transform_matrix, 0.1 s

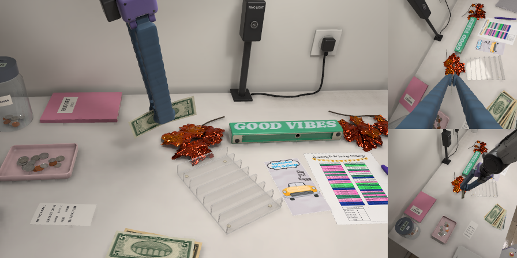R 734 283 905, 33 13 -94, -41 -87 -26, 1. Camera 252 -195 1330, 64 51 -58, 64 -77 3
matrix: 0.850 -0.410 0.330 0.734 -0.471 -0.873 0.127 0.283 0.236 -0.263 -0.935 0.905; gripper: 0.001

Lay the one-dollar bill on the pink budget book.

matrix: 0.829 -0.426 0.362 0.733 -0.507 -0.845 0.167 0.323 0.235 -0.322 -0.917 0.900; gripper: 0.000
